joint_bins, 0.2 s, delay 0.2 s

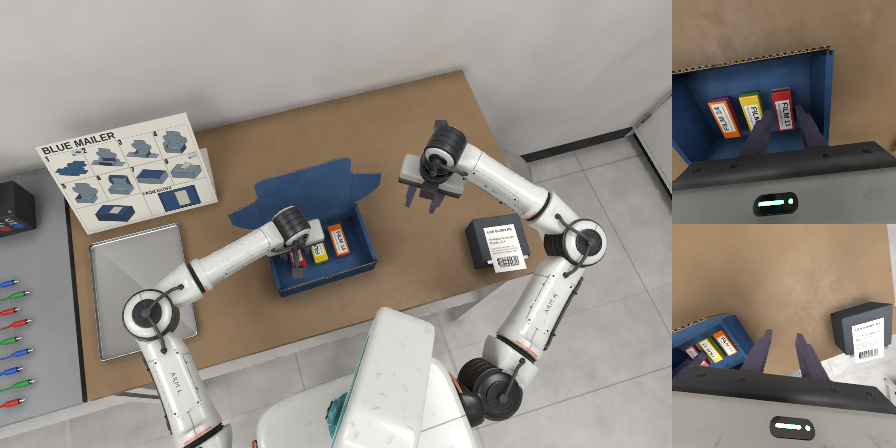R joints 111 54 -91 95 -76 105 -101, 461 -296 162, 0 0 -100, -58 -82 0, 44. L joints 100 13 -97 89 -87 84 -105, 481 9 43, 13 0 -99, 1 100 0, 44. Torso joints 304. Base. Camera 97 40 1181, 35 -12 -93, -31 -95 1

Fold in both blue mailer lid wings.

128 128 128 128 128 128 128 88 141 131 137 123 141 143 135 87 128 128 128 128
